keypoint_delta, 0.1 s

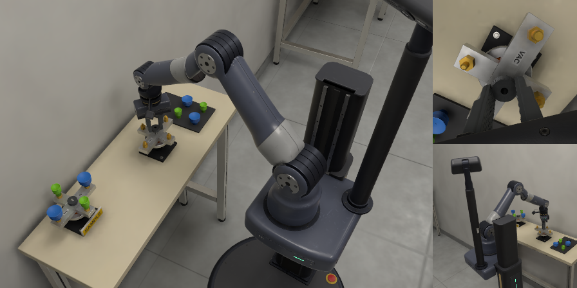R -207 1101 1071, 0 100 0, -94 0 -35, 27. Base. Camera 2062, 0 74 67, 100 0 0

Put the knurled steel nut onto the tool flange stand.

R500507500474500490525500509 B500500500
